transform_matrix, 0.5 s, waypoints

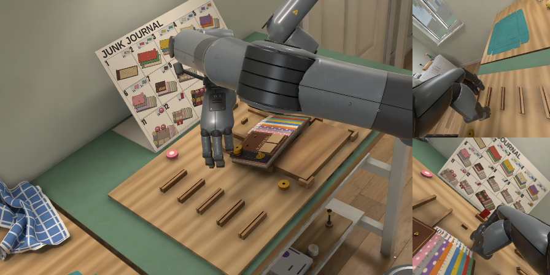R 580 -59 857, 7 -1 -100, 99 -14 7, 0, tips 35 45 86, 23 36 119, 6 43 75, -13 40 67. L 528 235 936, 0 0 -100, 44 -90 0, 40, tips 17 -20 123, 26 -78 125, 6 -76 124, -13 -40 65. Base. Camera 58 866 1581, 49 -63 -61, -84 -52 -14
right matrix: 0.137 0.988 0.069 0.580 0.991 -0.136 -0.014 -0.059 -0.005 0.070 -0.998 0.857; gripper: 0.000; thumb: 0.035 0.045 0.086; index: 0.023 0.036 0.119; middle: 0.006 0.043 0.075; ring: -0.013 0.040 0.067
left matrix: 0.897 0.443 0.002 0.528 0.443 -0.897 0.004 0.235 0.003 -0.002 -1.000 0.936; gripper: 0.040; thumb: 0.017 -0.020 0.123; index: 0.026 -0.078 0.125; middle: 0.006 -0.076 0.124; ring: -0.013 -0.040 0.065
base: 0.000 0.000 0.000

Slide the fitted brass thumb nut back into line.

right matrix: 0.143 0.987 0.070 0.580 0.990 -0.142 -0.015 -0.059 -0.005 0.071 -0.997 0.857; thumb: 0.025 0.044 0.083; index: 0.024 0.044 0.123; ring: -0.013 0.040 0.068
left matrix: 0.722 0.691 0.001 0.533 0.691 -0.722 -0.001 0.215 0.000 0.002 -1.000 0.934; gripper: 0.045; thumb: 0.017 -0.016 0.124; index: 0.027 -0.077 0.124; middle: 0.006 -0.078 0.125; ring: -0.013 -0.040 0.068
